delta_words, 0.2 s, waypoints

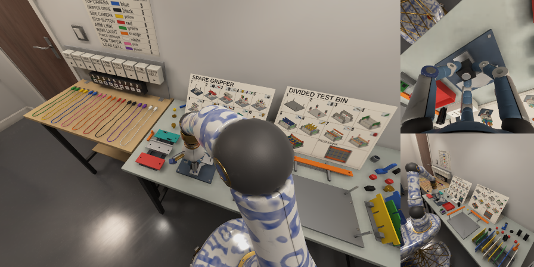R -27 613 367, 1 100 0, -13 0 99, 26, tips 0 -22 146, 15 10 146, -20 12 148. Base. Camera 1477, 0 75 67, 100 0 0

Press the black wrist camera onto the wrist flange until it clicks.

R right 1 down 2 near 3 tipaway 1 ccw 2 tipright 2 close 15t500510496i496498498m511488494 B500500500
